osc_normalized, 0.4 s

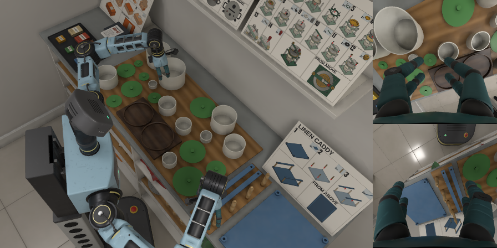R 420 -249 275, 0 0 -100, 0 100 0, 112, tips 19 -66 131, 19 66 131, -19 66 131, -19 -66 131. L 404 466 234, 14 0 -99, 2 -100 0, 38, tips 19 25 132, 19 -29 132, -19 -29 132, -19 29 132. Base. Camera 189 -650 1492, 17 53 -83, 97 -25 4

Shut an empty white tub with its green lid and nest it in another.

[0.000, 0.000, 0.000, 0.000, 0.000, 0.000, -1.00, 0.000, 0.000, 0.000, 0.000, 0.000, 0.000, 0.000, 0.000, 0.000, 0.000, 0.000, 0.000, -0.080, 0.266, -0.210, 0.000, -0.101, 0.017, 0.69, 0.000, -0.027, -0.002, 0.000, 0.032, -0.001, 0.000, 0.032, -0.001, 0.000, -0.032, -0.001, 0.000, 0.000, 0.000]
